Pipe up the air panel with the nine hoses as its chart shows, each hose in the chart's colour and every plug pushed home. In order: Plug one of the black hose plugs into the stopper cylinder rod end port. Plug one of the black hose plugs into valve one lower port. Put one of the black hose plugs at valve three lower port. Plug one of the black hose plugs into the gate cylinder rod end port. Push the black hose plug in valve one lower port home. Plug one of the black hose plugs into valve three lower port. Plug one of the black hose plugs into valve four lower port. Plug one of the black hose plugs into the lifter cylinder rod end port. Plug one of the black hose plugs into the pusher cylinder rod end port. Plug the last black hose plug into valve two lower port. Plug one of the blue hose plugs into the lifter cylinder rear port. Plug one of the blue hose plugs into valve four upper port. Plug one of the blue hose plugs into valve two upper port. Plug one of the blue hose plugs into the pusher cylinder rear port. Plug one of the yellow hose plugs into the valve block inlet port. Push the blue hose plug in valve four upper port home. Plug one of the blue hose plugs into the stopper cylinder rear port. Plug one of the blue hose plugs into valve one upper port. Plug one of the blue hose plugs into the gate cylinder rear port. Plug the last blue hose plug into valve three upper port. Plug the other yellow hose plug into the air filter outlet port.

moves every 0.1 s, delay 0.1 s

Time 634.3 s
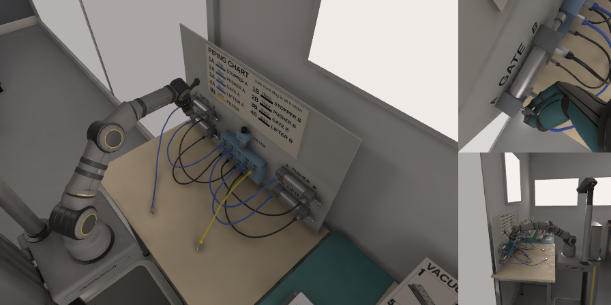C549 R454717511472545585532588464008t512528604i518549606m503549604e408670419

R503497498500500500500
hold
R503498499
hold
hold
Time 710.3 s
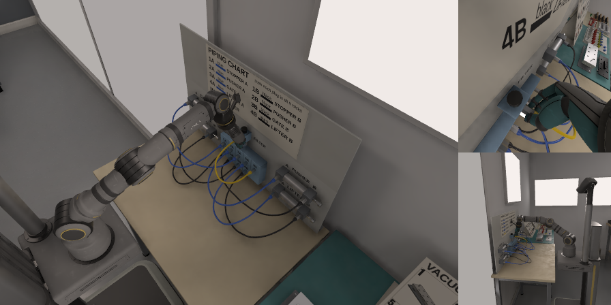C549 R507707452497585553559544432007t512530604i518550604m503549605e436669389

hold
R499500498
hold
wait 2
Rt504531483i498481491m501489494
hold
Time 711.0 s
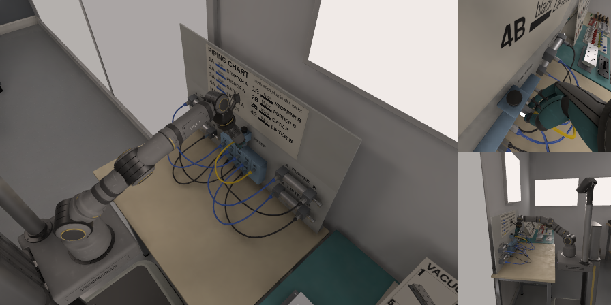C549 R507707452497585553559544432007t512530604i519550604m503549605e436669389

hold
hold
hold
hold
hold
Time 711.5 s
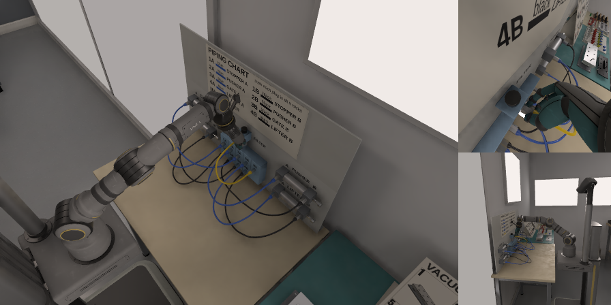C549 R507708451497585553559544432006t512530604i523549604m503549605e436668388

R499498500
hold
hold
hold
R500498501t502524489i494484493m501491496
Rt500509497i497495498m500497498
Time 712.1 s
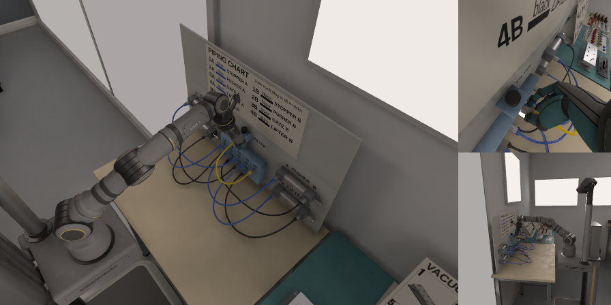C549 R507707451497585553559544432006t512530603i522550604m503549605e436668388

R500499501t500499500i501500500m500501500
Rt500499500i503501500m500501500
Rt500498500i502501500m500502500
Rt500498500i501501500m500502500
Rt500496500i502503500m500504500
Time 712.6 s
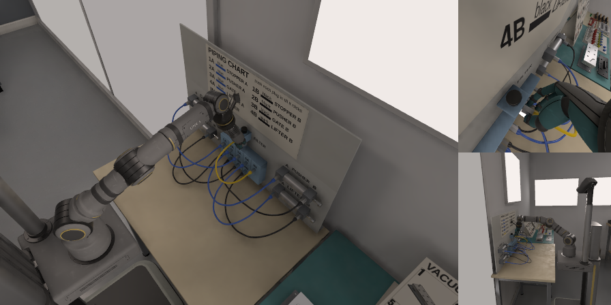C549 R507707452497585553559544432012t512528604i522553605m503551605e436669389

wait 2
Rt500498500i499501500m500502500
R501500499i499501500
hold
Rt501499500i497500500
Rm501500500
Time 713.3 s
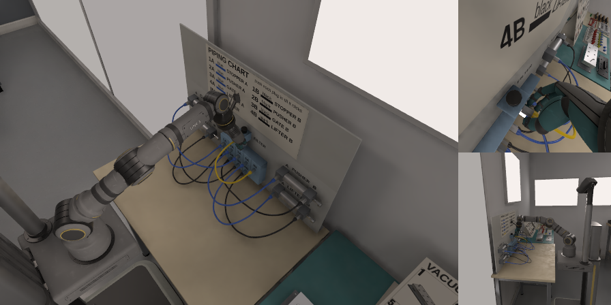C549 R507707452497585553559544432019t512524604i523556605m503556605e436669389

Rt501499501i497500501
Ri497500501
hold
hold
R501500500t500502500i499499500m500499500
Rt500503500i500496500m500497500
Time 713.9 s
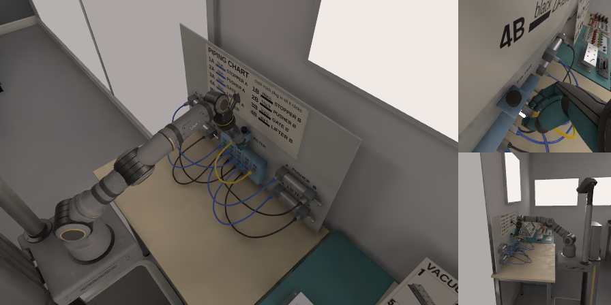C549 R507707451497585553559544432020t513523605i518556606m504556605e436669389

Rt500506500i500494500m500495500
Ri500493500m500494500
Rt500505500i500493500m500494500
Rt500500499i500498500m500494500
Rt500503499i500496498m500499499
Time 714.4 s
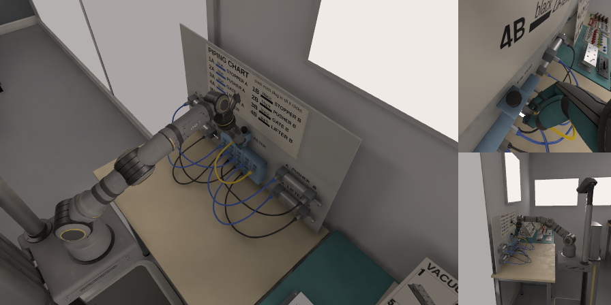C549 R508707451497585553559544432010t513527605i518550607m504549606e436669389

Rt501511497i499492497m500498498
Rt502518494i499488495m500496497
Rt502521492i499485494m500494497
hold
hold
R500499499
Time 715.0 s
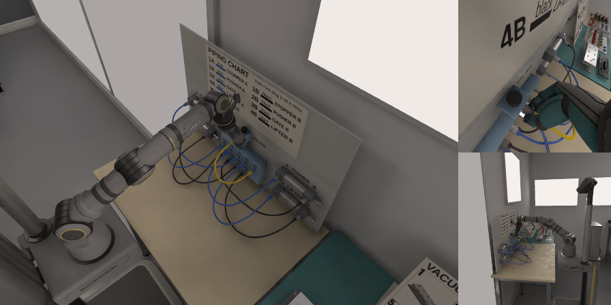C549 R507708452497585553559544432008t513528604i518549606m503549605e436669389

R499499499e502500496
hold
hold
hold
hold
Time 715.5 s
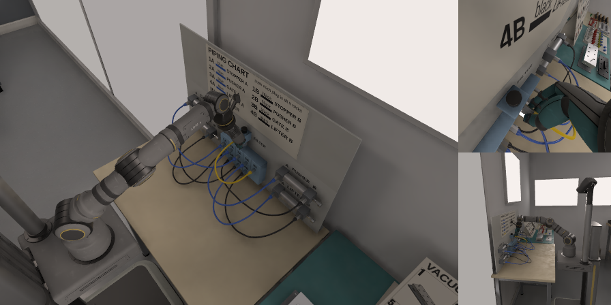C549 R507708452497585553559544432008t513529604i518549606m503549605e436669388

hold
R499500498
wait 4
R500499499t502527487i498479490m501491495
R501499500t503533482i498475487m501489494
R502499501
R503499502i498474487
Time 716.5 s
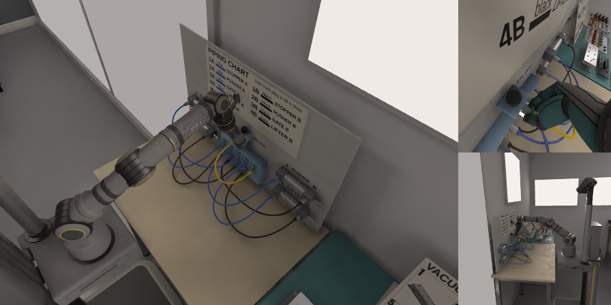C549 R507708451497585553559544432007t513529604i518549606m504548605e436669388

R503499503
R503499503
R503499504
R504499505
R504499505
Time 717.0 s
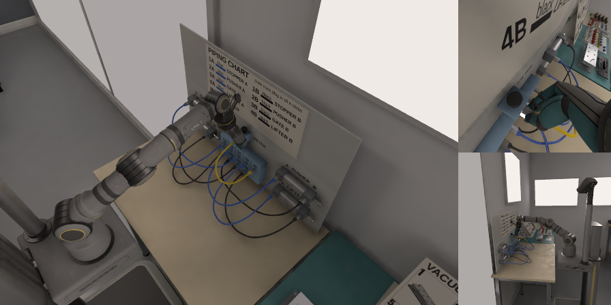C549 R508707452497585552559544432006t511530604i518549606m504549605e437670390

R504499506
hold
R504499505
hold
R504499505
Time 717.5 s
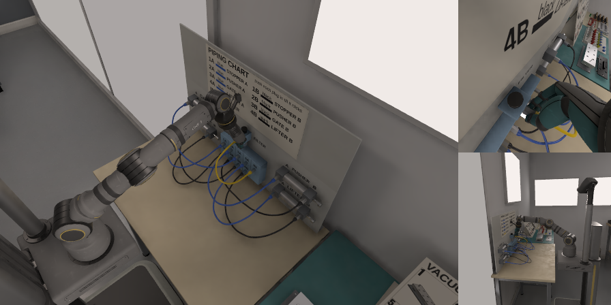C549 R508707452497585552559544432006t510530604i517550606m503549605e437672391

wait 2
R504499506501502499500
R503500506501504499500
R503500506501506499500
R503500506501507499500
hold
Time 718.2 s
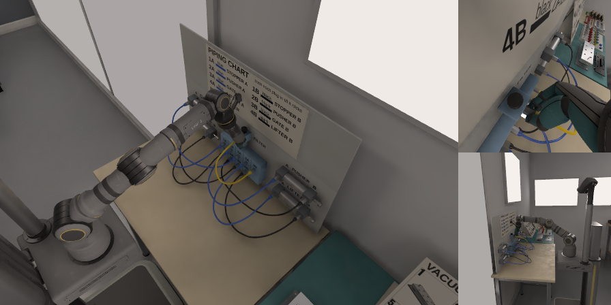C549 R508707452500585552555544429006t509531603i517550606m503550605e437672392

hold
hold
hold
R503500503t506525489i499480491m501490496
R501500501500499499500t502509497i500493498m500497499
R501499501496497497500t500499500i500501500m500501500
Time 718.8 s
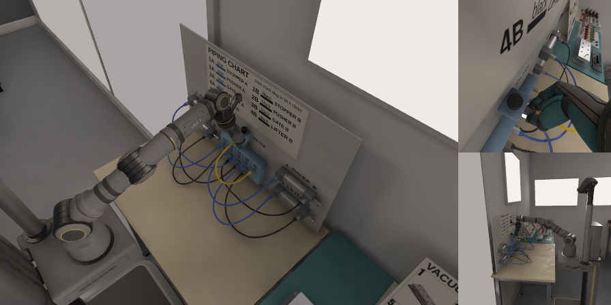C549 R508707452502585552553544427006t509531603i518550606m503550606e436671392

R500498501491494494500t500499500i499501500
R499497501486492492500t500499500i499502500m500502500
R497497500485491491500t500498499i500502499m500501499
R497497500489494493500t501495500i500506499m500505499
Rt502494500
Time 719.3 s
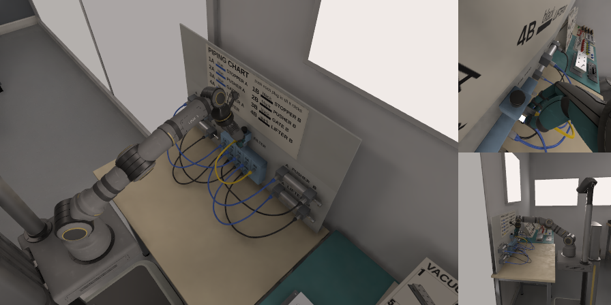C549 R508707452505591540562528427013t509527603i517553606m503553606e434670394

Rt503496501i500503499m500503500
Rm501500500
Rt502500501i500499500
Rm500499500
Rt501501500i500499500m500498500
R501500499t501503500m500499500
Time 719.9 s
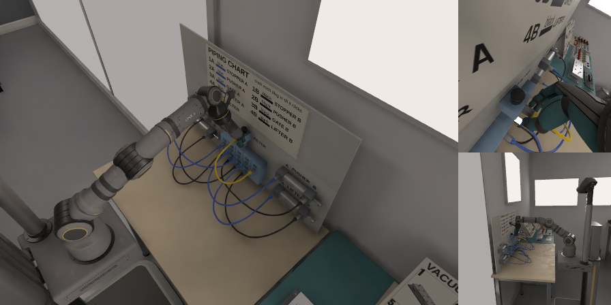C549 R507707452507593537564524427020t512523605i517556605m503556605e434669394

R501501499t501509498i500495499m500497499
Rt500504500i500496500m500496500
Rt500503500m500496500
R500500499t500497501i500501501m500496501
Ri500502500m500495500
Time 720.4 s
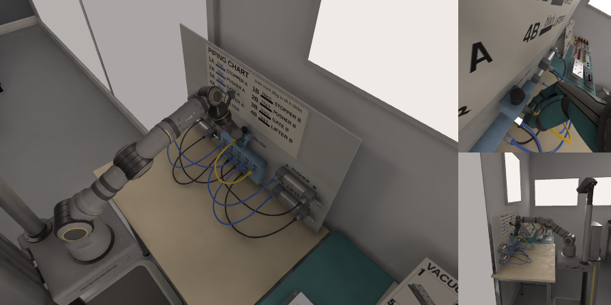C549 R507707452507593537564524427012t513527604i517553605m504552605e434669394

Rt500507498i500495499m500498499
Rt502521492i500486495m500494496
Rt504532484i499479491m500491494
Rt504532483i499480490m500489494
Ri500479491
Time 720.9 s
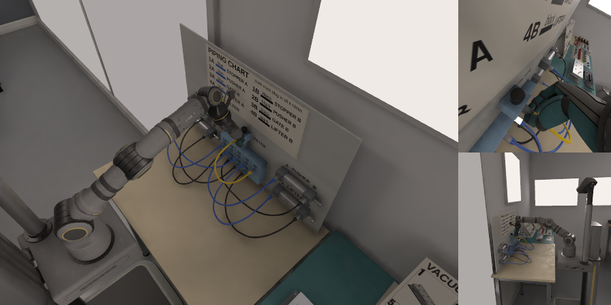C549 R507707452507593537564525427007t513530603i515550604m503549604e434669394

R500499498499500500500i502480491
hold
hold
R501499500
R502499501
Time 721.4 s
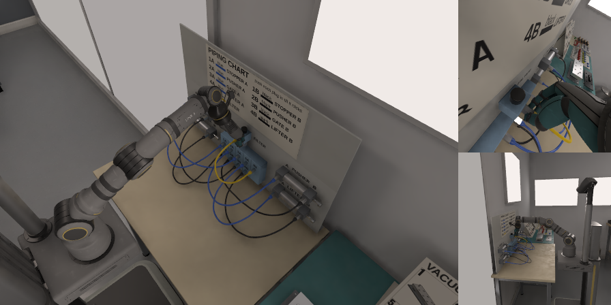C549 R507707452507593537564524427007t513530604i517550605m502549604e434669394

hold
R503500502
R503500502
R503500503
R504500504
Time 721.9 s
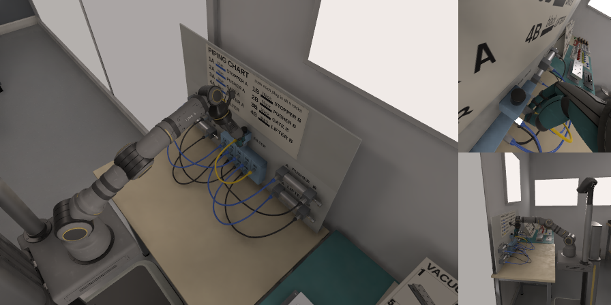C549 R508707452507593536564524427007t512530603i517550605m502550604e434671396

R504500504
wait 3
Rt506530484i500479490m502489495
hold
hold
R504500504
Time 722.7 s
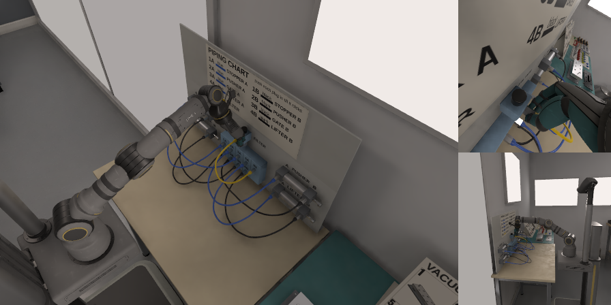C549 R508707452507593536564524427007t511530603i516550605m503550604e434671396

hold
hold
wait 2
R503500503
R502500502
R501500501
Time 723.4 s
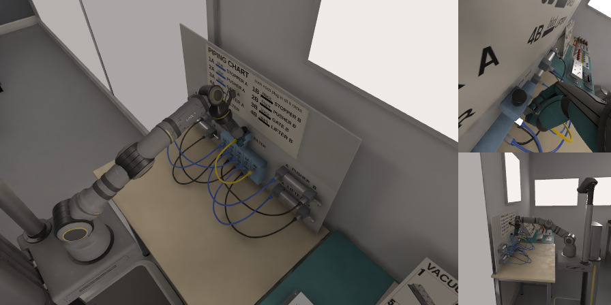C549 R508707452507593536564524427007t511530603i516550605m503550604e434672397

R501500500
R500500499
R500500499
R500500499
hold
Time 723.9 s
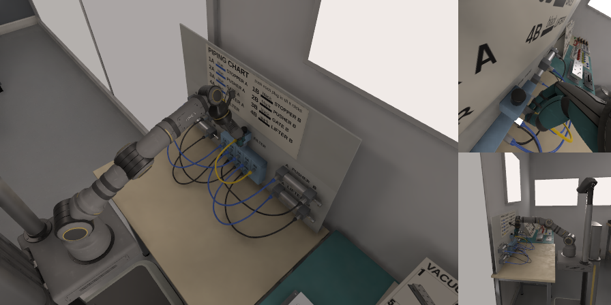C549 R508707452507593536564524427007t512530603i516550605m503550604e434670395

hold
hold
R501500500t505523490i500484493m501492497
Rt501508497i500494498m500497499
R500497498t500499500i500501500m500501500
R498494496t500499500
